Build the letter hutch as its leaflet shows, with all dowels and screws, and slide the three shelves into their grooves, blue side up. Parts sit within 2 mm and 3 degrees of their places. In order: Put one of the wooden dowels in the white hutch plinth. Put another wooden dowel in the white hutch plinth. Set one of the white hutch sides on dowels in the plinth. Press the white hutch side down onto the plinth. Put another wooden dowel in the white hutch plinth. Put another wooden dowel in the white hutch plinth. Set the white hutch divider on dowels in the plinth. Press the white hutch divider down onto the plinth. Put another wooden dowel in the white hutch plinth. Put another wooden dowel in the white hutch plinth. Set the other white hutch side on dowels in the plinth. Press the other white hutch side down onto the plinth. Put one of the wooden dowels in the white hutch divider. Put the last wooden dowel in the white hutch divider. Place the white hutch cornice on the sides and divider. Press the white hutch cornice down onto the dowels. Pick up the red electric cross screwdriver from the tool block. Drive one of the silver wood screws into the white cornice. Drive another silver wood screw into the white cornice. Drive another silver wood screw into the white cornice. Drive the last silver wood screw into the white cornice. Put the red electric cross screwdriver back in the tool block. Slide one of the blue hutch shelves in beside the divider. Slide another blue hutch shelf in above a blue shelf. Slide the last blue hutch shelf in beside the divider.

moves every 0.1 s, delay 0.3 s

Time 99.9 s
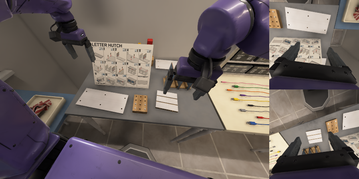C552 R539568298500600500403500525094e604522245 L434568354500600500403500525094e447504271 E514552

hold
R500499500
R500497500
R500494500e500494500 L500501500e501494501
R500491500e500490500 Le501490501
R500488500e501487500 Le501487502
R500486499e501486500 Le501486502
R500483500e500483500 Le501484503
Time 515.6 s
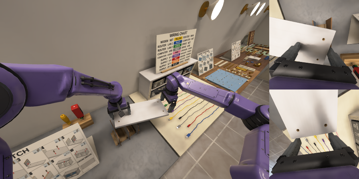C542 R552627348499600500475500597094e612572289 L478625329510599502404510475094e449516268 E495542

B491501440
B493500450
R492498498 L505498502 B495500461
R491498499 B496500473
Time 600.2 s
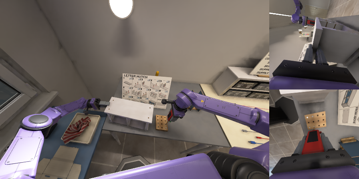C548 R561645318498600502514499599046e628577267 L451648345600499493501600500016e397595284 E490548

hold
hold
R500500500
hold
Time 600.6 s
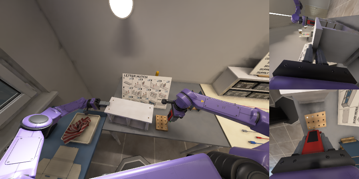C548 R561645318498600502514499599046e628577267 L451648345600499493501600500016e397595284 E490548

R500501500
hold
hold
hold
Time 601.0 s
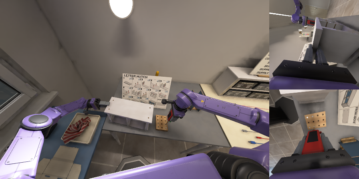C548 R561645318498600502514499599046e628577266 L451648345600499493501600500016e397595284 E490548

hold
hold
hold
hold
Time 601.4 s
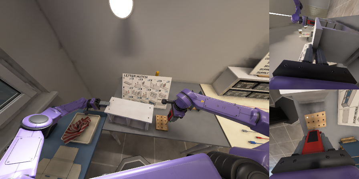C548 R561645318498600502514499599046e628577267 L451648345600499493501600500016e397595284 E490548

hold
hold
hold
hold
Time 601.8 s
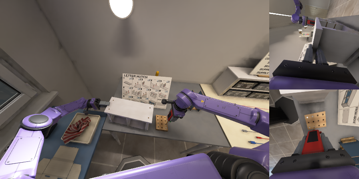C548 R561645318498600502514499599046e628577267 L451648345600499493501600500016e397595284 E490548

hold
hold
hold
hold
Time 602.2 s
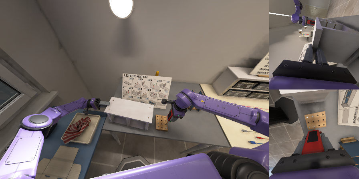C548 R561645318498600502514499599046e628577267 L451648345600499493501600500016e397595284 E490548

hold
hold
hold
hold
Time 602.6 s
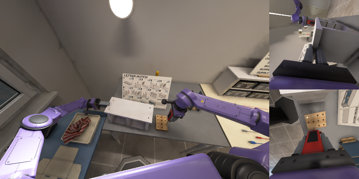C548 R561645318498600502514499599046e628577267 L451648345600499493501600500016e397595284 E490548

hold
hold
hold
hold
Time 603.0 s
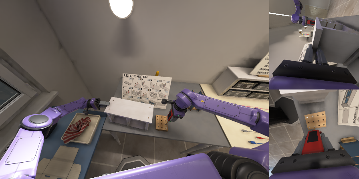C548 R561645318498600502514499599046e628577267 L451648345600499493501600500016e397595284 E490548

hold
hold
hold
hold
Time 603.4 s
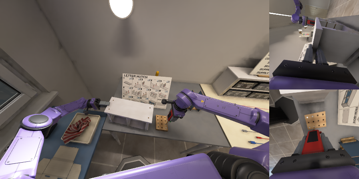C548 R561645318498600502514499599046e628577267 L451648345600499493501600500016e397595284 E490548

hold
hold
hold
hold
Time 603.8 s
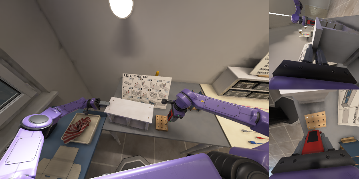C548 R561645318498600502514499599046e628577267 L451648345600499493501600500016e397595284 E490548

hold
hold
hold
hold
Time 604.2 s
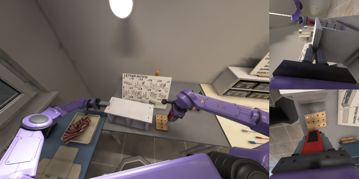C548 R561645318498600502514499599046e628577267 L451648345600499493501600500016e397595284 E490548

hold
hold
hold
hold
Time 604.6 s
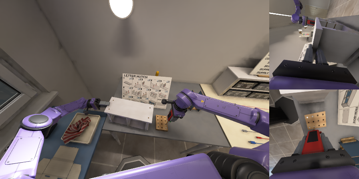C548 R561645318498600502514498599046e628577267 L451648345600499493501600500016e397595284 E490548

R500500500500502500500
R500500500500504500500
R500500500500507500500
R500500501499508500500
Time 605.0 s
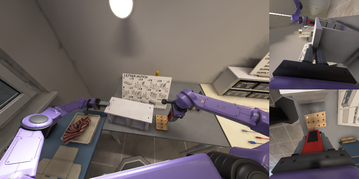C548 R561645318498600502514498599046e628577267 L451648345600499493501600500016e397595284 E490548

R500500501499508500500
R500500500500508500500
R500500500500508500500
R500500500500508500500
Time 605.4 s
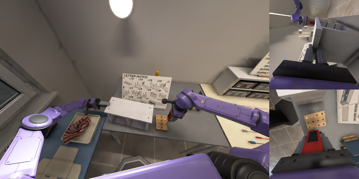C548 R561645318498600502522499597046e628577267 L451648345600499493501600500016e397595284 E490548

R500500501499508500500
R498500500500508499500
R498500500500508499500
R500500500500508500500
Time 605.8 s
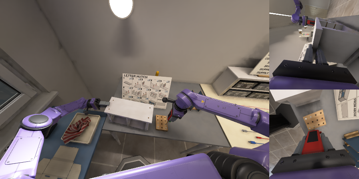C548 R561645318498600502531499595046e628577266 L451648345600499493501600500016e397595284 E490548

R501500500500508501500
R501500500500508501500
R500500500500508500500
R498500502499508499500
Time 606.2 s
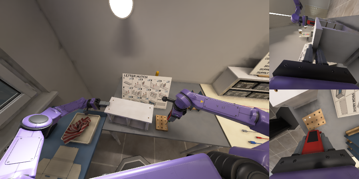C548 R561645318498600502542498591046e628577266 L451648345600499493501600500016e397595284 E490548

R498500502499508499500
R500500500500508500500
R500500500500508500500
R500500500500508500500
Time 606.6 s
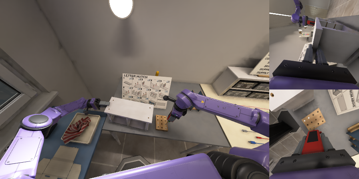C548 R561645318499600502551499586046e627576268 L451648345600499493501600500016e397595284 E490548

R500500500500508500500
R500500501500508500500
R500500501500508500500
R500500501500508500500
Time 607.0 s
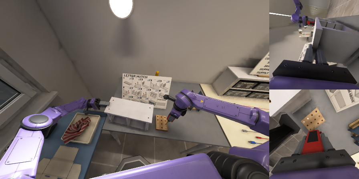C548 R561645318499600502560499580046e627576267 L451648345600499493501600500016e397595284 E490548

R500500501500508500500
R500500500500508500500
R500501500500508500500
R500500500500508500500
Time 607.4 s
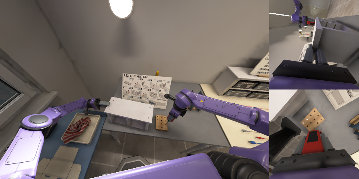C548 R561645318499600503568499573046e628576267 L451648345600499493501600500016e397595284 E490548

R500500500500508500500
R500500500500508500500
R500500500500508500500
R500501500500508500500
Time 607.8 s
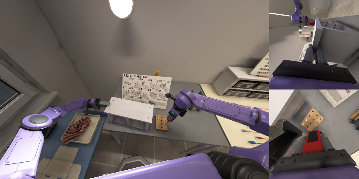C548 R561645318499600503575499566046e628576267 L451648345600499493501600500016e397595284 E490548

R500500500500508500500
R500500500500508500500
R500500500500508500500
R499500500500508499500
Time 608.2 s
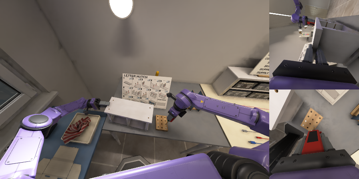C548 R561645318499600503582499558046e628576267 L451648345600499493501600500016e397595284 E490548

R499500500500508499500
R500500502499508500500
R500500502499508500500
R500500501500508500500
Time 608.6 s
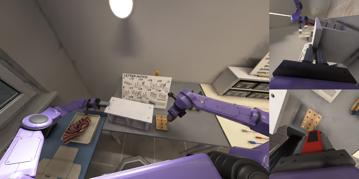C548 R561645318500600503587499549046e627576267 L451648345600499493501600500016e397595284 E490548

R500500499501508500500
R500500500500508500500
R500501500500508500500
R500500500500508500500
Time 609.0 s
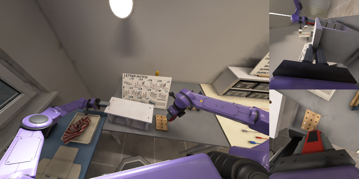C548 R561645318500600503592499539046e627576268 L451648345600499493501600500016e397595284 E490548

R500500500500507500500
hold
hold
hold
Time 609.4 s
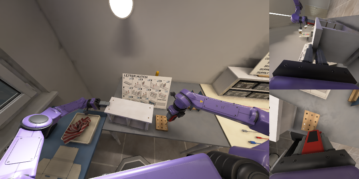C548 R561645318500600503595499530046e628576267 L451648345600499493501600500016e397595284 E490548

hold
R500501501
hold
R500502500
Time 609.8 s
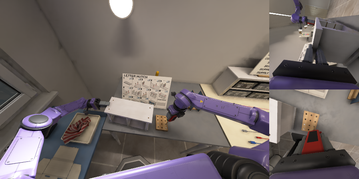C548 R561645318500600503596499528046e627576268 L451648345600499493501600500016e397595284 E490548

hold
hold
hold
hold
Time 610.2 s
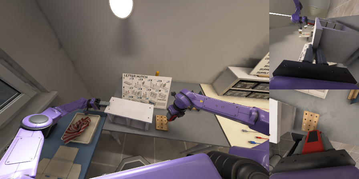C548 R561645318500600503596499528046e627576268 L451648345600499493501600500016e397595284 E490548

R500501501
hold
hold
R500502500
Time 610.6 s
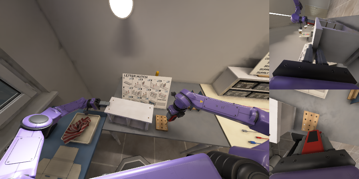C548 R561645318500600503596499528046e627576268 L451648345600499493501600500016e397595284 E490548

hold
hold
hold
hold
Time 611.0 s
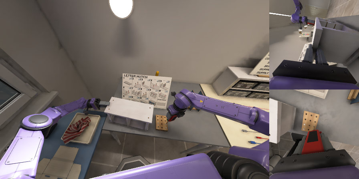C548 R561645318500600503596499528046e627576268 L451648345600499493501600500016e397595284 E490548

R501501500
hold
hold
R500501500
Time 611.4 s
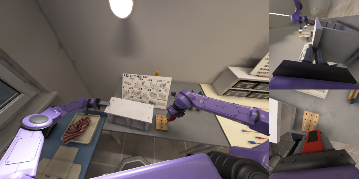C548 R561645318500600503596499528046e627576268 L451648345600499493501600500016e397595284 E490548

hold
hold
hold
R500500501
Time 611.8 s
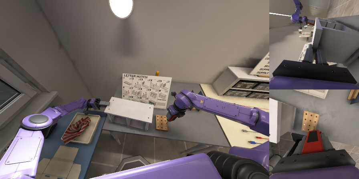C548 R561645318500600503596499528046e628576267 L451648345600499493501600500016e397595284 E490548

hold
hold
R500499500
hold
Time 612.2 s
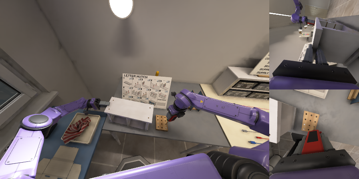C548 R561645318500600503596499528046e628576267 L451648345600499493501600500016e397595284 E490548

hold
hold
hold
R500500500
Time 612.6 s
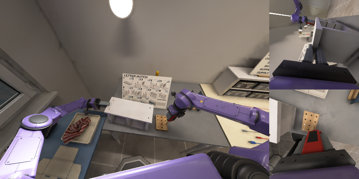C548 R561645318500600503596499528046e627576267 L451648345600499493501600500016e397595284 E490548

hold
hold
hold
hold
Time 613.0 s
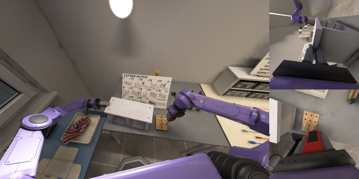C548 R561645318500600503596499528046e627576267 L451648345600499493501600500016e397595284 E490548

hold
hold
hold
hold
hold
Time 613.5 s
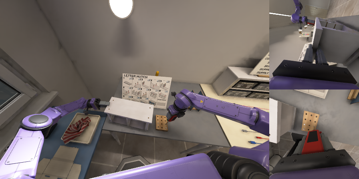C548 R561645318500600503596499528046e627576267 L451648345600499493501600500016e397595284 E490548

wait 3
R499499500
hold
hold
R500499501
hold
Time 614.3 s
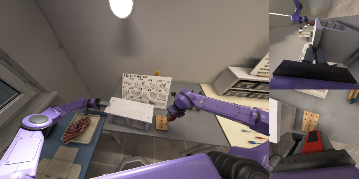C548 R561645318500600503596499528046e627576267 L451648345600499493501600500016e397595284 E490548

hold
R500500500
hold
hold
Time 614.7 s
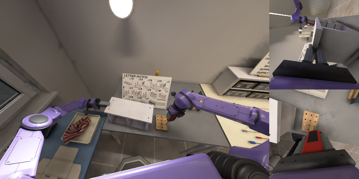C548 R561645318500600503596499528046e627576268 L451648345600499493501600500016e397595284 E490548

hold
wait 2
R500499500
hold
hold
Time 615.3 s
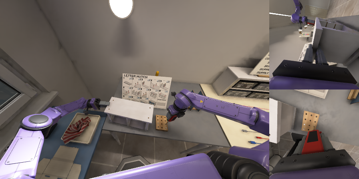C548 R561645318500600503596499528046e627576268 L451648345600499493501600500016e397595284 E490548

hold
hold
hold
R500498500
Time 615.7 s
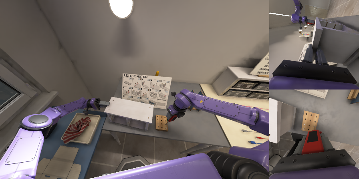C548 R561645318500600503596499528046e627576267 L451648345600499493501600500016e397595284 E490548

R500497500
R500496500
R500496501
hold
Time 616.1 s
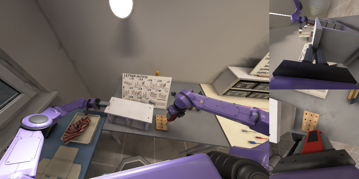C548 R561645318500600503596499528046e627576267 L451648345600499493501600500016e397595284 E490548

R499497501
R499497500
R500496500
R500496500
